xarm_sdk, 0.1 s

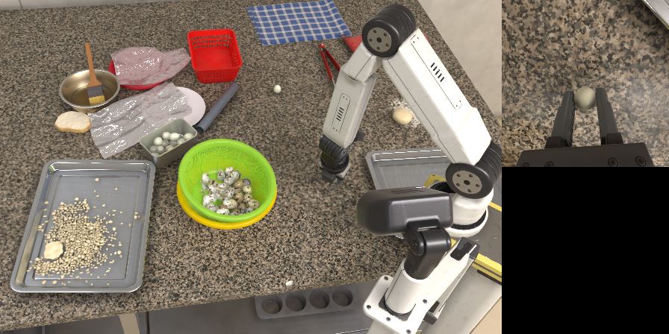R 405 -74 45, 1 -34 -94, -100 -1 0, 22. Camera 105 828 1134, 35 -55 -76, -82 -57 5
arm.set_servo_cartesian([404.7, -74.4, 45.3, -179.9, -19.9, -89.3])
arm.set_gripper_position(278)

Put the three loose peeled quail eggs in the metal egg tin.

arm.set_servo_cartesian([428.1, -66.4, 79.9, -179.9, -20.4, -84.9])
arm.set_gripper_position(255)
